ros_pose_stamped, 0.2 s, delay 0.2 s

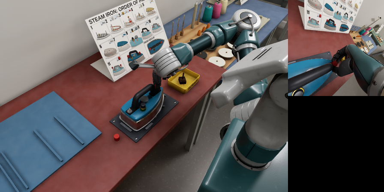R 419 -248 105, 0 0 -100, 54 -84 0, 11, tips 14 31 124, 24 56 125, 6 57 125, -10 43 56, -22 42 51. Base. Camera 113 308 707, 38 -57 -72, -83 -56 0
pose: {position: {x: 0.4187, y: -0.2477, z: 0.1047}, orientation: {x: -0.959, y: -0.283, z: 0.000, w: 0.000}}
gripper: {position: 0.0113}
thumb: {thumb_x: 0.0140, thumb_y: 0.0305, thumb_z: 0.1241}
index: {index_x: 0.0242, index_y: 0.0564, index_z: 0.1252}
middle: {middle_x: 0.0059, middle_y: 0.0573, middle_z: 0.1250}
ring: {ring_x: -0.0101, ring_y: 0.0426, ring_z: 0.0559}
little: {little_x: -0.0220, little_y: 0.0419, little_z: 0.0505}
base: {forward: 0.0000, left: 0.0000, turn_left: 0.000}

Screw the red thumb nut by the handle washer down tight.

pose: {position: {x: 0.4188, y: -0.2480, z: 0.1050}, orientation: {x: -0.959, y: -0.283, z: 0.002, w: 0.000}}
gripper: {position: 0.0106}
thumb: {thumb_x: 0.0137, thumb_y: 0.0299, thumb_z: 0.1241}
index: {index_x: 0.0243, index_y: 0.0570, index_z: 0.1257}
middle: {middle_x: 0.0059, middle_y: 0.0573, middle_z: 0.1251}
ring: {ring_x: -0.0105, ring_y: 0.0421, ring_z: 0.0564}
little: {little_x: -0.0216, little_y: 0.0419, little_z: 0.0504}
